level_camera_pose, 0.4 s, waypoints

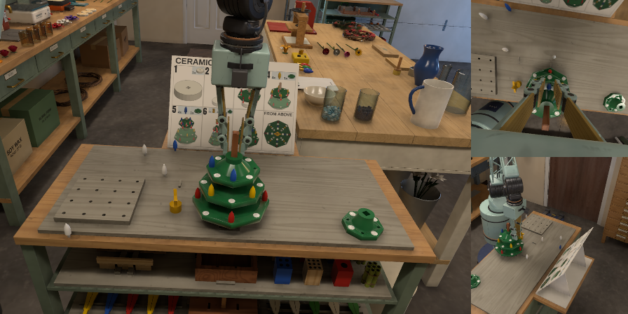R 25 437 771, 0 100 0, 100 0 -1, 26. Camera 613, 3 52 85, 100 -6 0
R506609443500600500600500499026

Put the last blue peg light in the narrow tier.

R505602444500600500600500498026
